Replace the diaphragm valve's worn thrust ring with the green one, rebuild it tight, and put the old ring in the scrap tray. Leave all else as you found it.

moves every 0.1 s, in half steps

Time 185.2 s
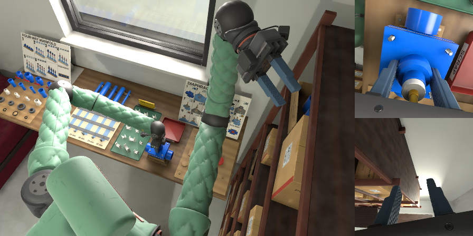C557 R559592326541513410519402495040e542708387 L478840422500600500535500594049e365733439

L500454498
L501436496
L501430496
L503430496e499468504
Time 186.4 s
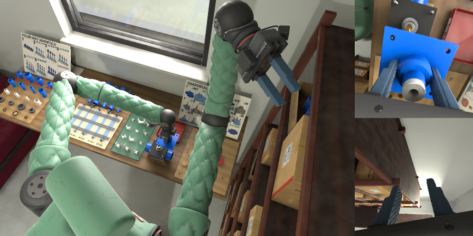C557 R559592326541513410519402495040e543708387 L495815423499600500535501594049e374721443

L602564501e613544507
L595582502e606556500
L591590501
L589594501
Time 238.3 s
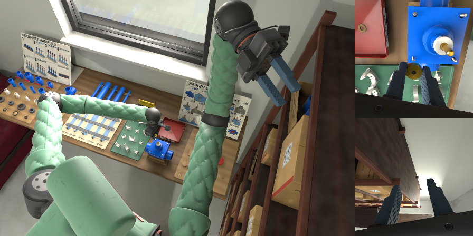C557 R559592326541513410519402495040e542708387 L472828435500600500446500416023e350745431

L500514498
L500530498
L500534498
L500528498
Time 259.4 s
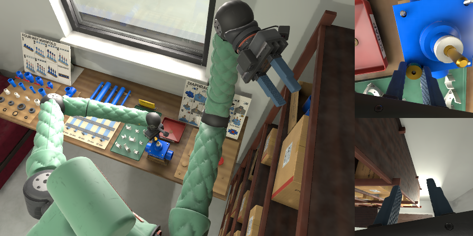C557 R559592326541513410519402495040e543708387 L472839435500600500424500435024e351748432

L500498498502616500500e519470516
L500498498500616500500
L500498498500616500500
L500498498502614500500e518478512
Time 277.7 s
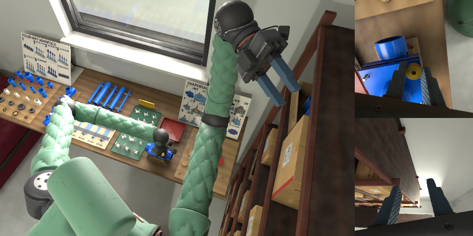C557 R559592326541513410519402495040e542708387 L484838409500600500426500433023e363757432

L501500496500594500500e517470516
L501500496500616500500
L501500496502618500500e521460518
L501500496502618500500
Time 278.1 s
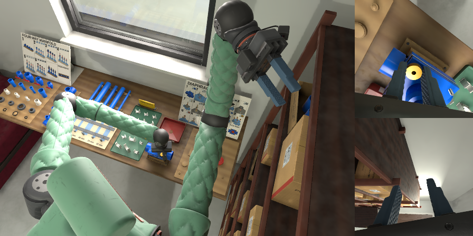C557 R559592326541513410519402495040e542708387 L484839409500600501400500509023e366750435

L501500496500618500500
L500500498500616500500e522464514
L501500496500616500500
L501500496500614500500e526460515
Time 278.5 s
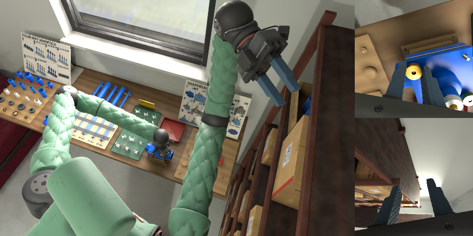C557 R559592326541513410519402495040e542708387 L484839409500600500434500575023e369742438

L503500496500616500500
L503500496500618500500
L501500496500616500500e524464511
L501500496500614500500
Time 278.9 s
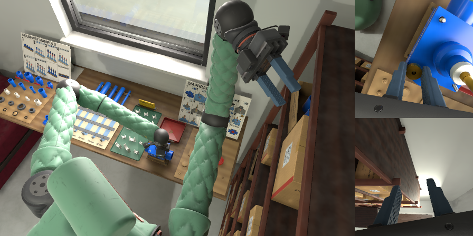C557 R559592326541513410519402495040e542708387 L484839409500600500523500597023e373733441

L501500496500618500500e531462510
L501500496500614500500
L501500496500616500500e529460510
L501500496500616500500
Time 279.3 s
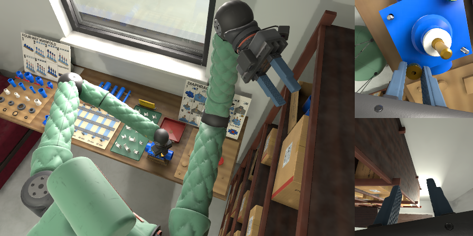C557 R559592326541513410519402495040e542708387 L484839409500600500589500546023e379724443

L503500496500616500500
L501500496500614500500e531466506
L501500496500616500500
L501500496500616500500e536462505
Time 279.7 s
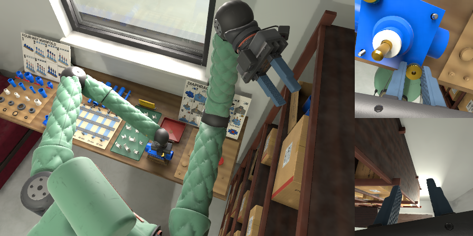C557 R559592326541513410519402495040e542708387 L484839409500600500594500465023e384715444

L501500496500618500500
L501500496500618500500
L501500496500616500500e540462502
L501500496500614500500
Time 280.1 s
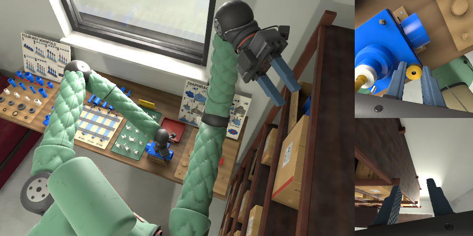C557 R559592326541513410519402495040e542708387 L484839409500600500534500406023e391706445

L501500496500576500500
L501500496500532500500
hold
hold
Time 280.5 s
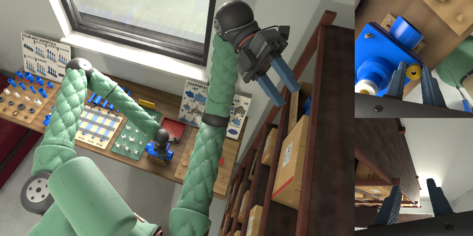C557 R559592326541513410519402495040e542708387 L484839409500600500511500401023e394703445

L501500496502500500514
L501500496502500500508
hold
hold
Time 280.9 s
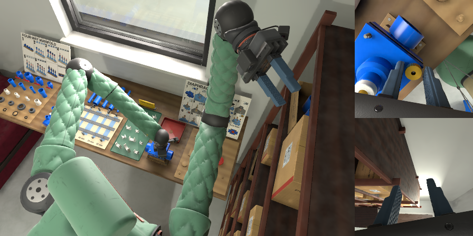C557 R559592326541513410519402495040e542708387 L484839409500600500510500401031e395703445

L500496498500496500500
L500496498500462500500
L501498496500416500500e482534501
L499498496500390500500
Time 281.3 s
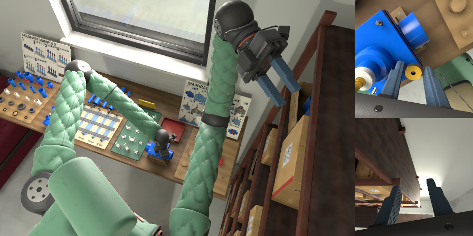C557 R559593326541513410519402495040e542708387 L484839409500600500549500413031e392706445

L500496498500386500500
L500498498500386500500e470546498
L500498498500384500500
L501498496502382500500e478546496
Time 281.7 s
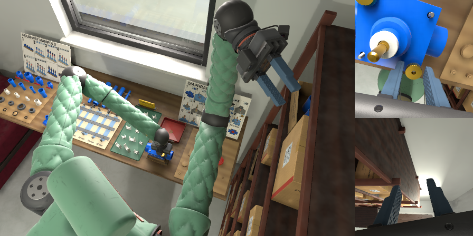C557 R559592326541513410519402495040e542708387 L484839409500600500595500469031e385715444

L501500496502386500500
L503498496500386498500e479544494
L500498498500384498500
L498498498500386500500
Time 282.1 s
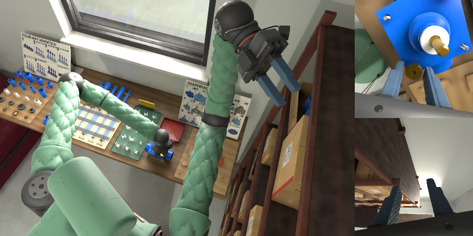C557 R559592326541513410519402495040e542708387 L484839409500600500586500552031e379723443

L499498496500386500500e479544492
L501498496500382500500
L502496498500382500500
L502496498502384500500e486544489
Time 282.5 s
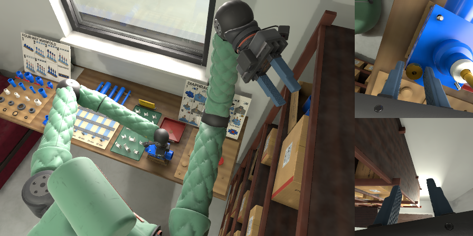C557 R559592326541513410519402495040e542708387 L484839409500600500506500600031e374733441

L501498496502386500500
L501498496500386500500e486538489
L500498498500386500500
L500498498502386500500
